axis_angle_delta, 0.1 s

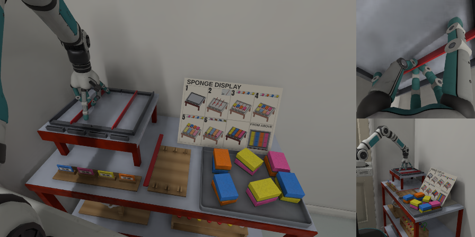R 587 357 176, 1 7 -100, -17 98 7, 1, tips 0 -6 146, 96 -31 142, 7 8 147, -5 8 148, -96 -31 142. Base. Camera 99 -156 596, 76 20 -62, 29 -96 5

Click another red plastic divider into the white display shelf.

position: 0.0 0.0 -0.3; rotation: -0.42 0.84 0.35 0.1; gripper: 0.0; thumb: 0.0 1.5 -1.0; index: 0.0 0.0 0.0; middle: -1.2 -1.2 -1.0; ring: 1.1 -1.4 -1.1; little: 0.0 0.0 0.0
base: 0.0 0.0 0.0
